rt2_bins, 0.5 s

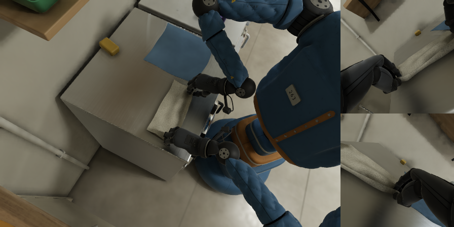R 402 -231 877, 18 -20 -96, 64 -71 27, 0, tips 17 42 121, 25 59 124, 6 57 125, -13 53 121. L 548 -70 877, 28 -25 -93, -69 62 -37, 0, tips 17 -43 121, 25 -59 125, 6 -59 124, -13 -53 121. Camera 694 107 1618, -21 -34 -92, -94 32 9

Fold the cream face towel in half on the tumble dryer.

0 125 132 130 128 128 128 200 125 99 138 129 143 133 128 142 131 127 136 128 124 131 129 128 128 128 215 126 152 136 129 113 132 128 119 131 127 121 128
